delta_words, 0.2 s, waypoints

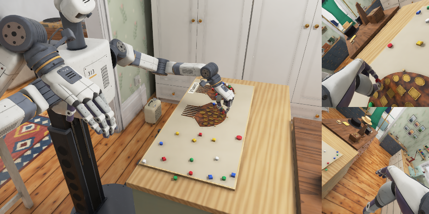R -174 317 469, 0 100 0, 93 0 -38, 96, tips 15 -12 123, 21 106 124, 4 106 125, -13 107 122, -28 104 102. L 300 698 1097, 0 100 0, -80 1 61, 4, tips 16 -33 124, 16 -58 125, 7 -45 62, -11 -42 56, -22 -41 51. Base. Camera 759, -2 52 86, 100 4 0

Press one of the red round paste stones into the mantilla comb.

R right 0 L right 6 down 8 away 38 tipaway 0 close 4t501488496i502513495m500500500r500500500l500500500 B500500500
